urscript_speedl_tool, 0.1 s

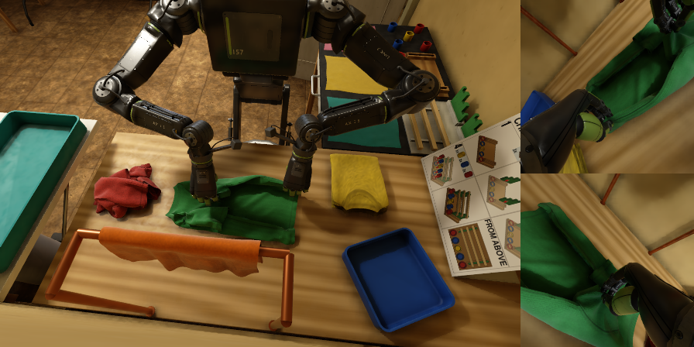R -148 753 378, -1 99 15, 4 15 -99, 0, tips 15 46 121, 23 56 125, 4 55 124, -12 51 121, -28 53 109. L 100 743 407, 6 97 22, 26 -23 94, 0, tips 15 -45 122, 22 -58 126, 3 -55 124, -13 -50 121, -28 -52 110. Base. Camera 812, 0 86 52, 100 0 0

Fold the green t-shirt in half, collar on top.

speedl(in_tool([-0.015, 0.042, 0.003, 0.12, 0.00, -0.01]), a=5) # right
rq_move(254) # right
set_thumb([0.000, 0.000, 0.000]) # right
set_index([0.000, 0.000, 0.000]) # right
set_middle([0.000, 0.000, 0.000]) # right
set_ring([0.000, 0.000, 0.000]) # right
set_little([0.000, 0.000, 0.000]) # right
speedl(in_tool([-0.011, -0.091, 0.010, -0.24, 0.03, 0.02]), a=5) # left
rq_move(255) # left
set_thumb([0.000, 0.000, 0.000]) # left
set_index([0.000, 0.000, 0.000]) # left
set_middle([0.000, 0.000, 0.000]) # left
set_ring([0.000, 0.000, 0.000]) # left
set_little([0.000, 0.000, 0.000]) # left
set_base([0.000, 0.000, 0.00])
